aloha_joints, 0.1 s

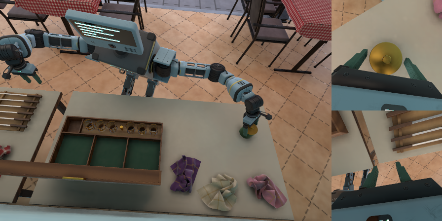R joints 152 62 -86 94 -75 115 -161, 492 -392 203, 0 0 -100, 29 -96 0, 50. L joints 127 110 -77 66 77 -78 18, 241 884 71, 20 38 -91, 88 -47 0, 104. Torso joints 256. Base. Camera 855 486 1022, -49 -12 -86, -34 94 6
[2.212, 1.916, -1.349, 1.160, 1.336, -1.364, 0.313, 0.94, 2.650, 1.079, -1.503, 1.646, -1.303, 2.012, -2.803, 0.45, 0.256, 0.000, 0.000, 0.000]

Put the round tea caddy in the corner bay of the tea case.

[2.211, 1.913, -1.349, 1.157, 1.336, -1.363, 0.313, 0.92, 2.650, 1.079, -1.503, 1.646, -1.303, 2.012, -2.803, 0.45, 0.256, 0.000, 0.000, 0.000]
